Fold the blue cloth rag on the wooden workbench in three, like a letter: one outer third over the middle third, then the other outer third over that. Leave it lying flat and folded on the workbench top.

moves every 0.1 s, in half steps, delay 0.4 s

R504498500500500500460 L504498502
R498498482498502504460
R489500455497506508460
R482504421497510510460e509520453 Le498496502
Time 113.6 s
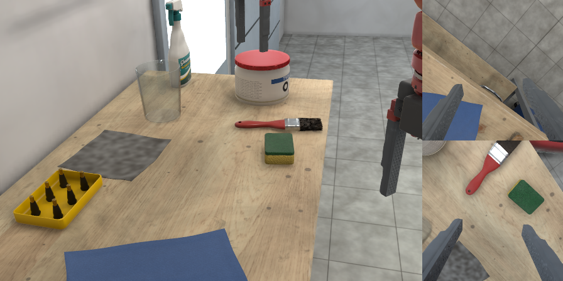C529 R519575494500600500550500413080e563513472 L556581348500600500550500413080e604515360

R477512398497512512466
R476520386497512512500
R476530382495512513500e515540432 Le492496503
R478534386495512515500e518542436 Le492498503
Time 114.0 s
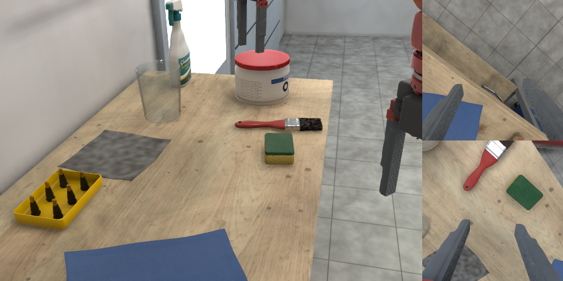C529 R517576487497600499547500412046e564514468 L556581348501600500550500413080e604515360

R479540392495514515500e518552442 Le492498503
R481546395495512515500e517568452 Le492498503
R483550395493512513500e515580466
R486558399495512513500e515582466
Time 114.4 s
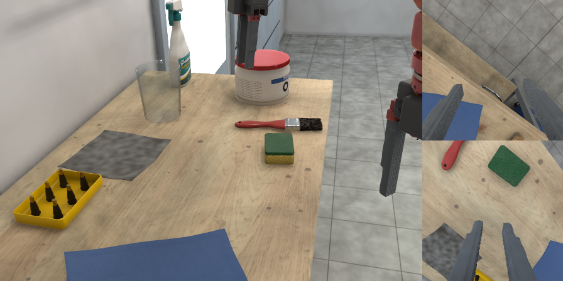C529 R513580468489599498540502409026e567520457 L556581348501600500550500413080e604514360

R486560399495512515500e516568456
R486564399495512515500e519556448
R484564401493512515500
R484568403493512515500e515552448
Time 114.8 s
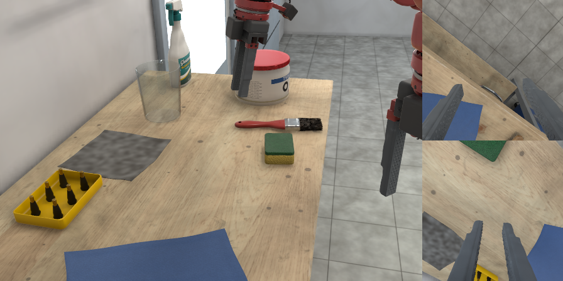C529 R509589450481598496533503406026e570532449 L556581348501600500550500413080e604515360

R482568405495512515500e508568459
R484570407495512515500e503584472
R485574409495512515500e502578466
R487576411493512515500
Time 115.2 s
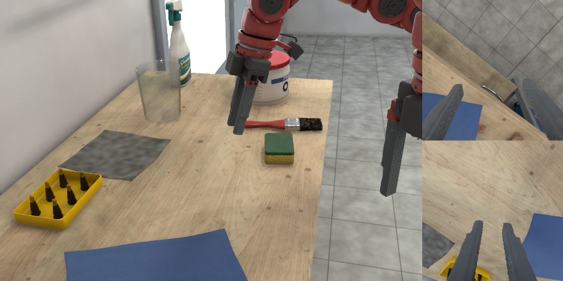C529 R506601432474596495526502403026e573541441 L556581348500600500550500413080e604515360

R487574415493512515500
R488564425496512517500
R490550439496512517500
R494532458495510515500 L504498502
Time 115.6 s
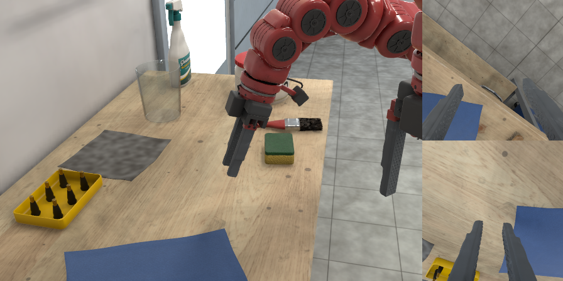C529 R503614416466594495518502402026e574554434 L556581348500600500550500413080e604514360

R498516480
hold
hold
hold
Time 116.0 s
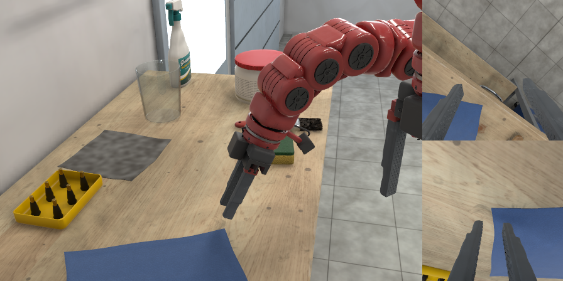C529 R501625405458591496511500401026e577559426 L556581348500600500550500413080e604515360

hold
R502496502
R502494504
hold
hold
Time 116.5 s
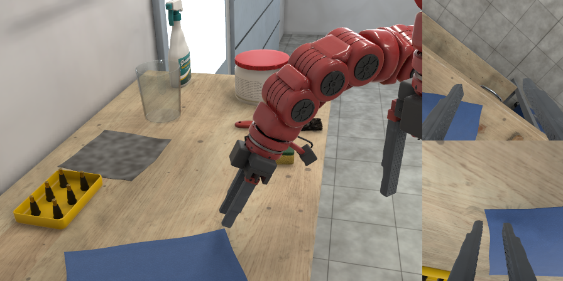C529 R501625404456590495510500401026e578560425 L556581348501600500550500413080e604515360

hold
R490512501500500504500
R480528502499500510500
R478536502499500514500
R484534502498500516500
R494526503498500516500
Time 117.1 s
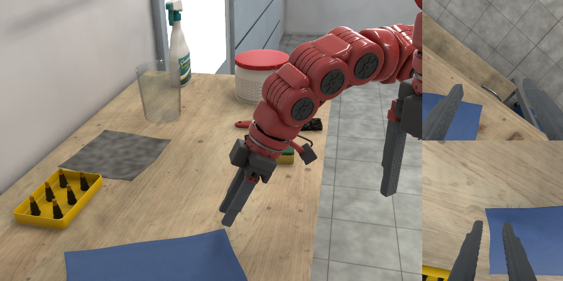C529 R501625404456590495510500401026e578560426 L556581348501600500550500413080e604515360

R500518502498500516500
hold
R502502500
R502502502500500502500
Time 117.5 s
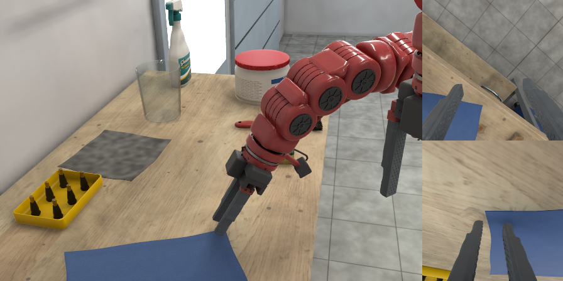C529 R497631404450586495510500401026e579566426 L556581348501600500550500413080e604515360

hold
R502502502
R502502502500500500493
R502502500
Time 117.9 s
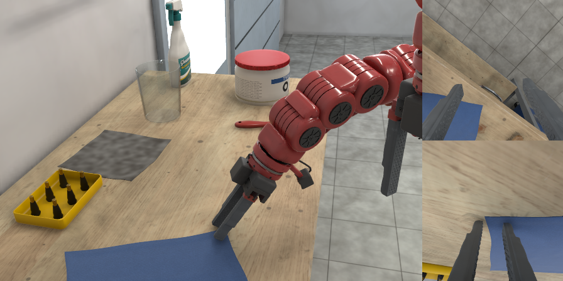C529 R497632404445583494510500401026e581570428 L557581348500600500550500413080e604515360

R502502498500500500486
R502504496
R502502498500500498494
R504502496500500498494
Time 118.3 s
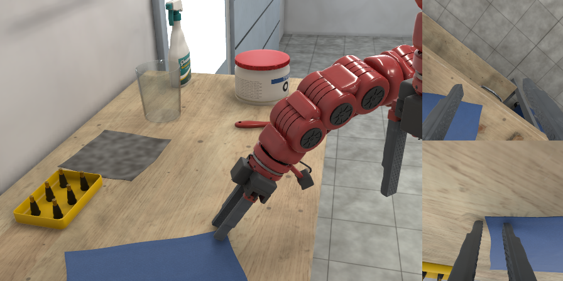C529 R497632404444583494510500401026e581570428 L557581348500600500550500413080e604515360

R504502496
R503502494
R503502494
R504502496500500500500
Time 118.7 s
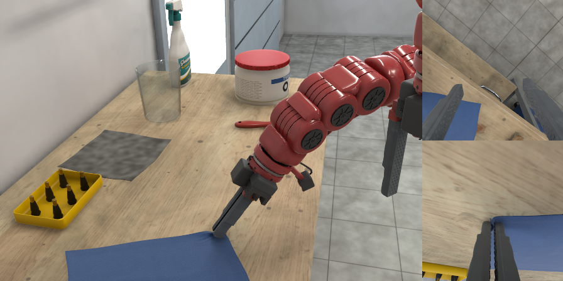C529 R497632403444583494510500401003e581570427 L557581348500600500550500413080e604515360

hold
hold
hold
R499496508500492500500
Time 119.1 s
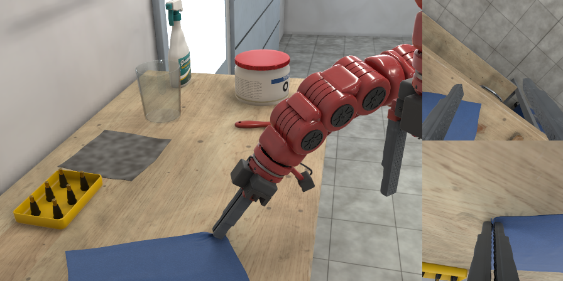C529 R497632402444583494510500401003e581569426 L557581348500600500550500413080e604515360

R496490521498482500500
R488488541498476502500
R482492560498474502500
R475492571498474502500
R470496578498472502500
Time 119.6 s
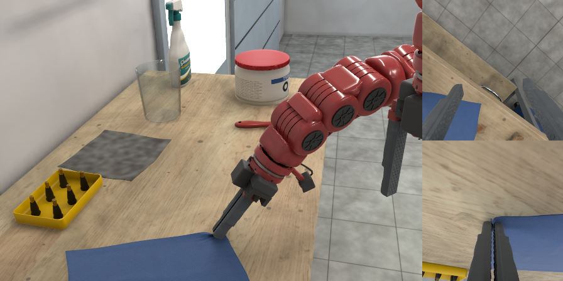C529 R497632402444583493512500401003e581571429 L557581348501600500550500413080e604515360

R464494580498472504500
R462500582498474502500
R458498579498474502500
R456496577496474502500
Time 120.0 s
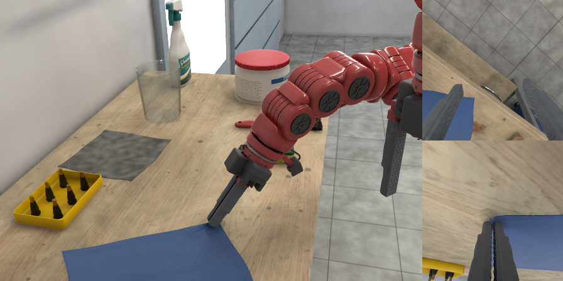C529 R493631412445582484527500404003e577575445 L556581348501600500550500413080e604515360

R453496575498474504500
R449496574498474504500
R450496565498474504500
R452496559498472504500
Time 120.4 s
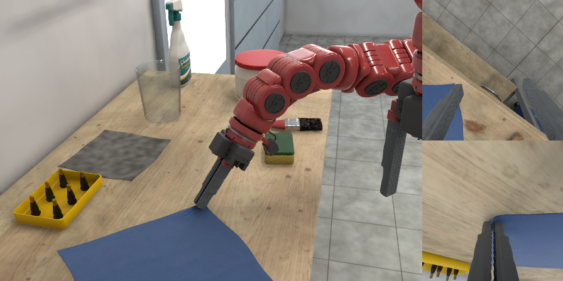C529 R486631425447581475542500409003e570576458 L556581348500600500550500413080e604515360

R463496548498472502500
R471494535498474502500
R486492522500482502500
R499492512502490502500
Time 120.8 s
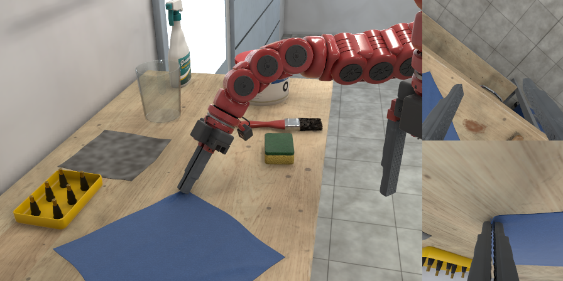C529 R477631438450580466555499417003e560571467 L556581348500600500550500413080e604515360

hold
R506494499
L504498500
hold
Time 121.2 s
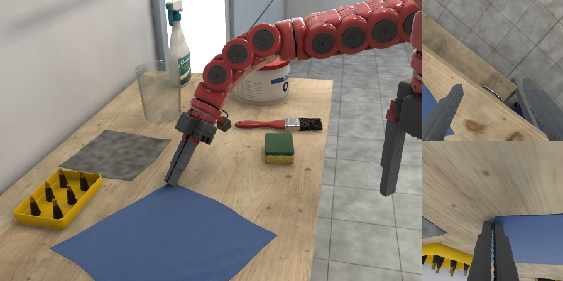C529 R472631443454579459566499425003e551561473 L556581348501600500550500413080e604515360

R504496502
hold
L506498499
Re500508502
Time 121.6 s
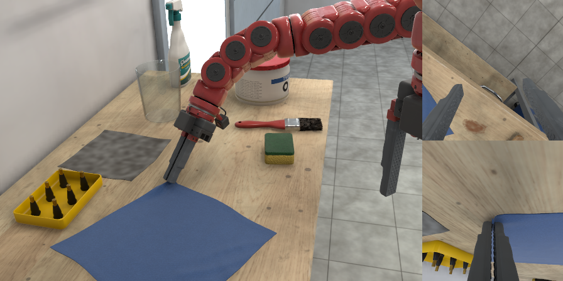C529 R472631444454579459567500425003e552562474 L556581348501600500550500413080e604514360

R506496499
Re505520508
R508496497
R505484491498502500500
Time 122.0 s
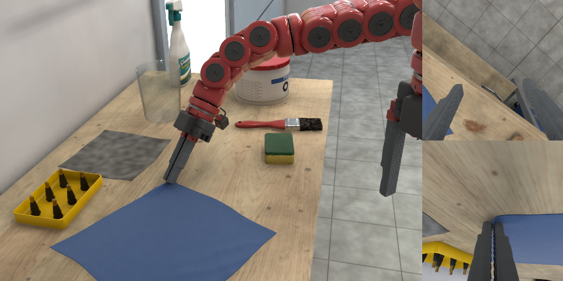C529 R472631444454579459567500426003e551561474 L556581348501600500550500413080e604515360

R506468477498504502500
R504454463498506502500
R504446445498506502500
R507448435498506500500
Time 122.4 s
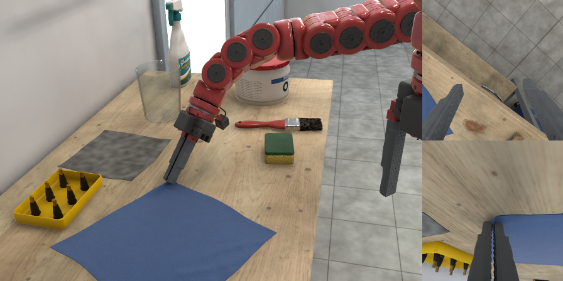C529 R472631443454579459567500426003e553565474 L556581348501600500550500413080e604515360

R508456425498506502500
R512468418500506502500
R517480414500506502500
R523492415500506500500
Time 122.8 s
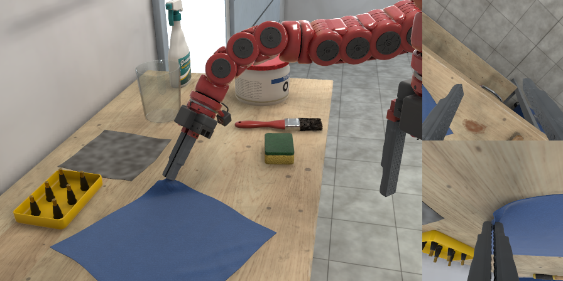C529 R472624437452578460564500423003e555566469 L556581348501600500550500413080e604515360

R532500422498506500500
R545506433498506502500
R560514454498506502500
R573518482500506502500
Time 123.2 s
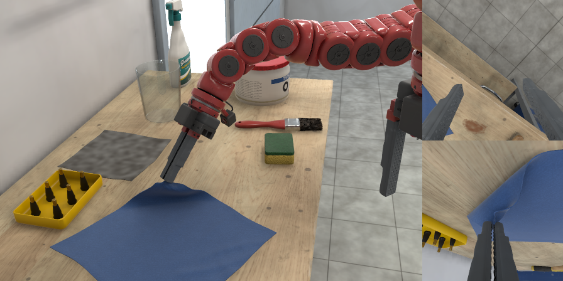C529 R474619423450578462561500421003e558567459 L556581348501600500550500413080e604515360

R575518510500506500500
R569518529498506500500
R560518538498506500500
R544518538498506502500
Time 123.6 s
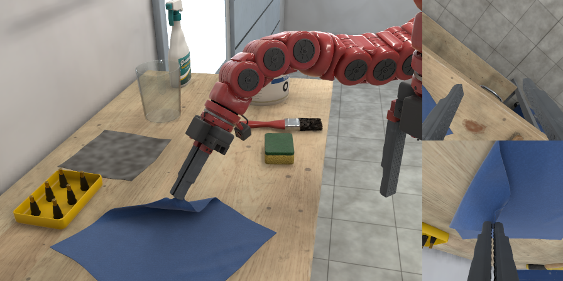C529 R482620412448577463558500419003e566575454 L556581348501600500550500413080e604515360

R531512529
hold
R507500507500502500500
hold
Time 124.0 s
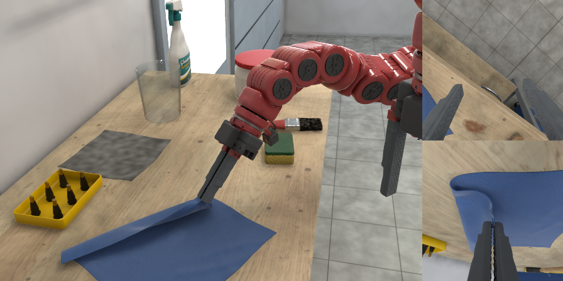C529 R493624417446577465555500416003e575585461 L556581348501600500550500413080e604515360

hold
hold
R508506499
R512516501
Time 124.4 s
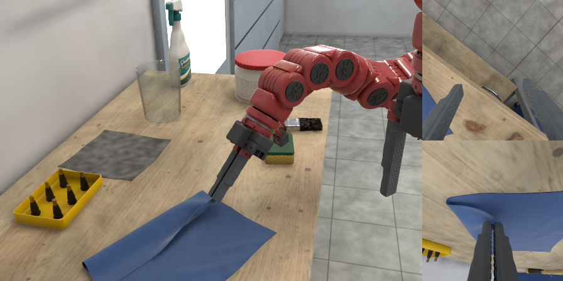C529 R496625420445576466553500415003e577587463 L556581348501600500550500413080e604514360

R514524501
R512524501500500500523
R508516499
R506506497
R507500493
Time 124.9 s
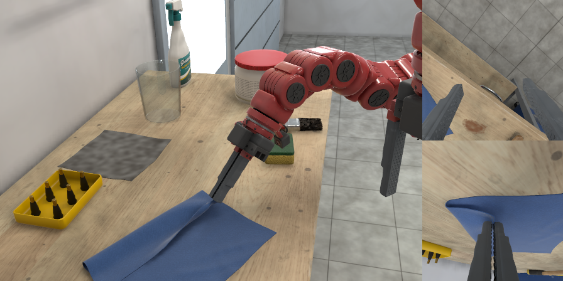C529 R497627420445576466553500415003e578589464 L556581348501600500550500413080e604515360

R513496489
R520496482
R526492477500498500500
R530482475500490500500
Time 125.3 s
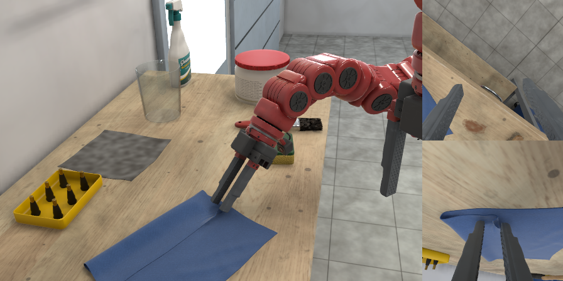C529 R498630419445577466553500415026e579591464 L556581348501600500550500413080e604515360

R534468474500480500500
R549456469500474500500
R565454463498472500500
R578472458500470498500
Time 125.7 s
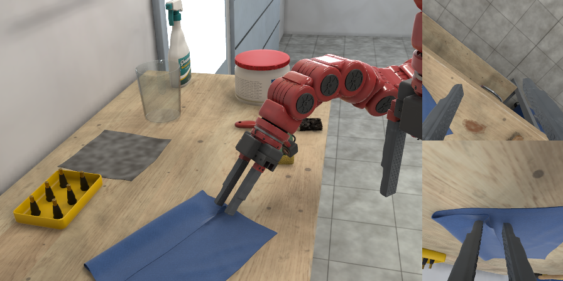C529 R501630416446577466554500416026e581591462 L556581348501600500550500413080e604515360

R578488458500470500500
R567504465500470498500
R553508472500472498500
R530504483500478500500
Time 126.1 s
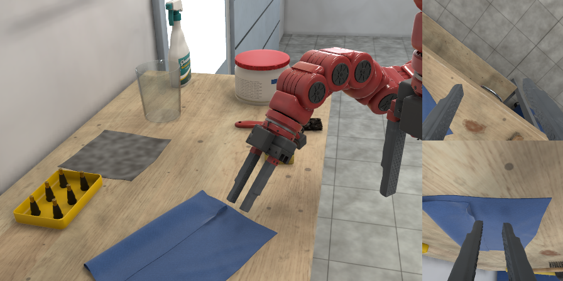C529 R510623411451576458565500424026e584591463 L556581348501600500550500413080e604515360

R515500492500488500500
hold
hold
hold
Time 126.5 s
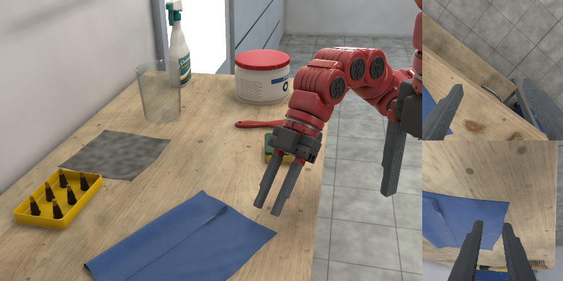C529 R521624405459577451577500436026e586592464 L556581348501600500550500413080e604514360

R495516492
R491532487
R490540485
R495536490
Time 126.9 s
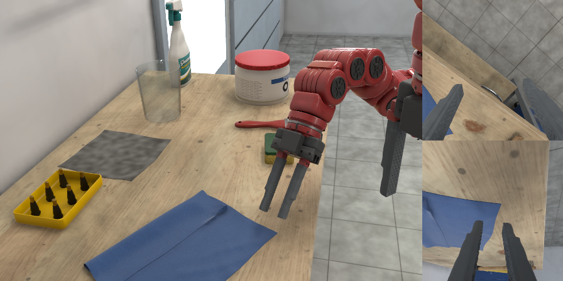C529 R522624404461577449579500439026e586592464 L556581348501600500550500413080e604515360

R500528496
R502518500
hold
hold
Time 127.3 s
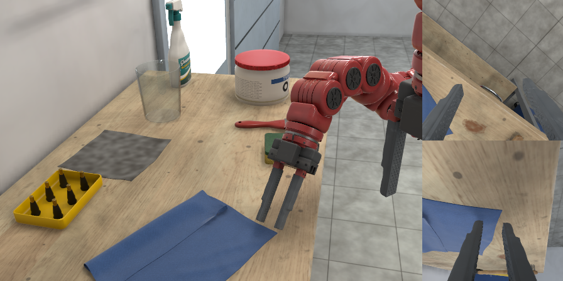C529 R520630402461577449579500439026e586594462 L556581348501600500550500413080e604515360

R502504500
hold
hold
R502502502500500498493
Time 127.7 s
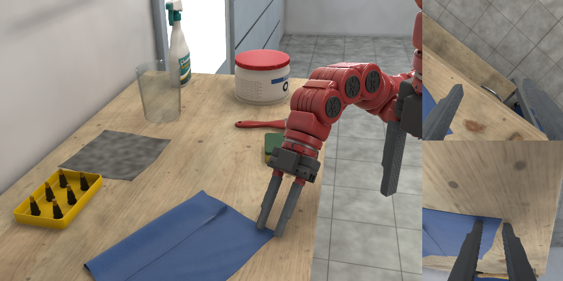C529 R520632402460576449579500439026e587596462 L556581348500600500550500413080e604515360

R500502502500500498486
R498502504
R496502504500500498494
R495502507500500500494
R495502507
R495502507
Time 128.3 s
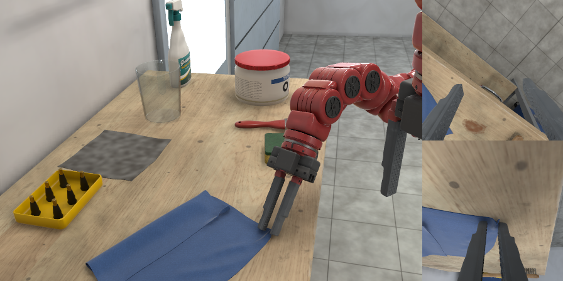C529 R519632402460576449579500439012e587595462 L556581348501600500550500413080e604514360

R497502506
hold
hold
hold
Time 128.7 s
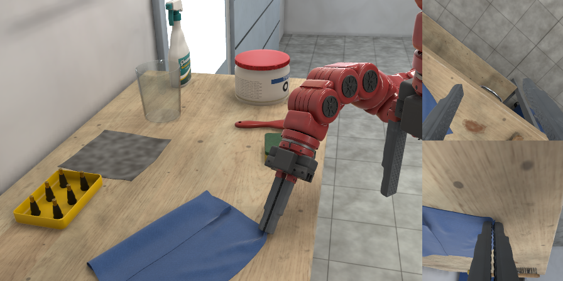C529 R518632403460576449579500439003e586595463 L556581348500600500550500413080e604514360

R494486503
R484468504
R466448503
R452442503
R438446504
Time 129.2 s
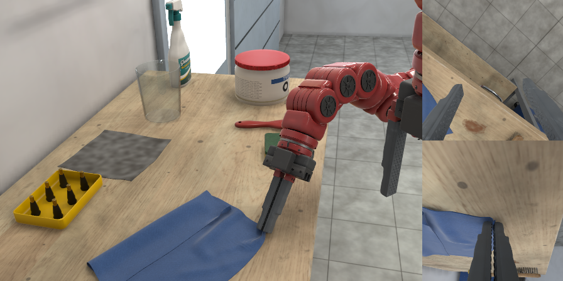C529 R518632403460576448579500439003e586595463 L556581348500600500550500413080e604515360

R428452505
R421464510
R417476515
R416488521
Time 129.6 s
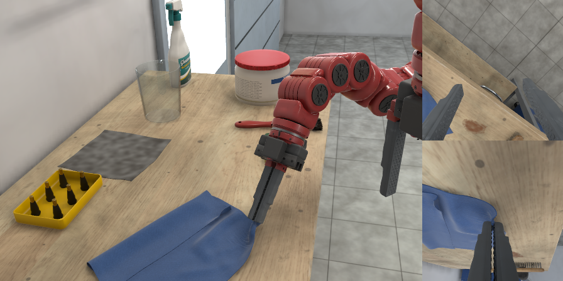C529 R512625404461576449579500439003e578588461 L556581348501600500550500413080e604515360

R416494527
R426504540
R441512556
R467514572
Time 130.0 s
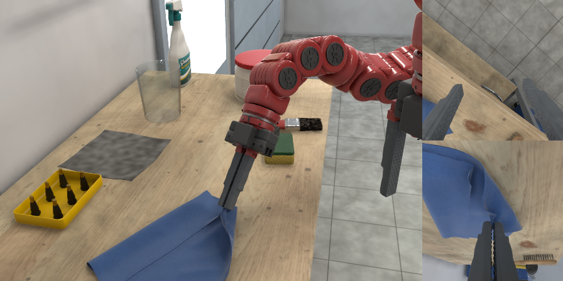C529 R497619405461576448579500439003e568578459 L556581348500600500550500413080e604515360

R496518581
R520518576
R533518569
R535518551
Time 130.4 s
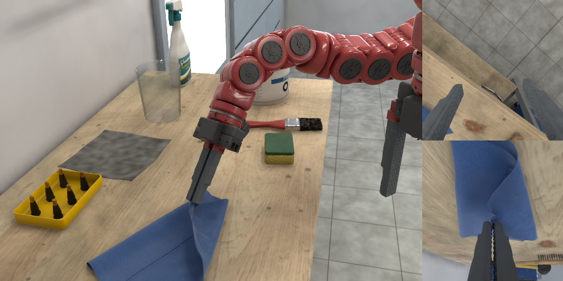C529 R485620412461576448579499439003e560571462 L556581348500600500550500413080e604515360

R530514537
R522510520
hold
R504496502
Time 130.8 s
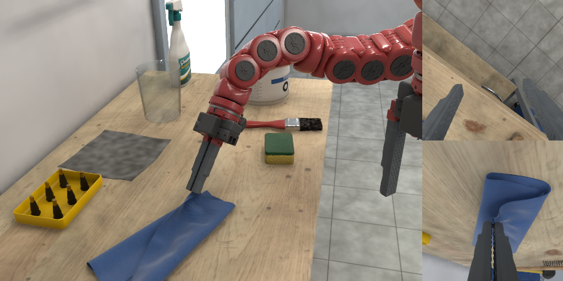C529 R488624425460576449579500439003e564578472 L556581348501600500550500413080e604515360

hold
hold
hold
R511506505
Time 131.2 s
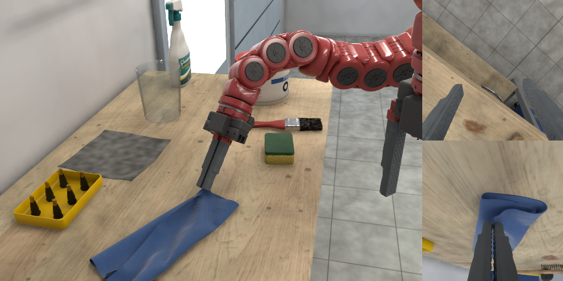C529 R491626428461576449579500439003e566581474 L556581348501600500550500413080e604515360

R517514508
R519520510
R515520509500500500524
R509512507
R503504506
R497498506
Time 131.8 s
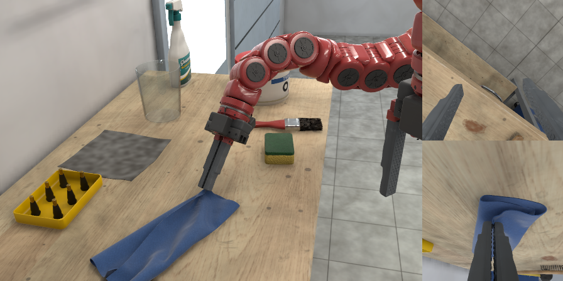C529 R493628429460576449579500439003e568583476 L556581348501600500550500413080e604515360

R491496509
R484496518
R480492522502500498500
R482472522506500495500
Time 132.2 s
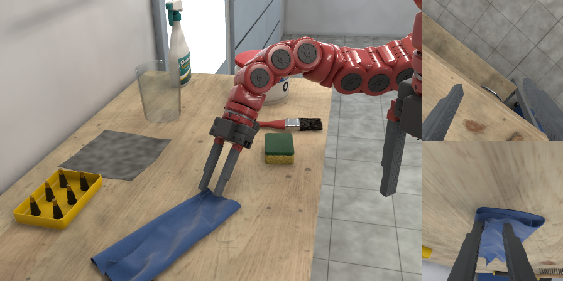C529 R493630430461576449579500439027e569584476 L556581348501600500550500413080e604515360

R488446515509500493540
R495414515513500491540
R506392516513500491540
R522390520515500488540
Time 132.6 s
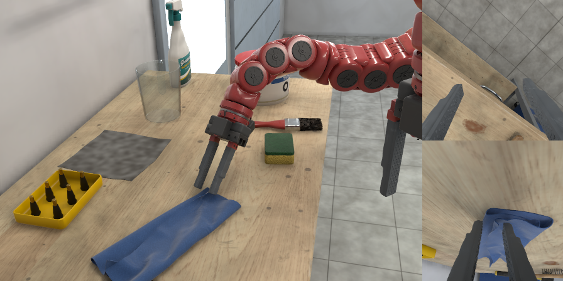C529 R490629433461577449579500439027e565581477 L556581348501600500550500413080e604515360

R534396521515500488531
R540422522515500488500
R541452524513500489500
R530476519
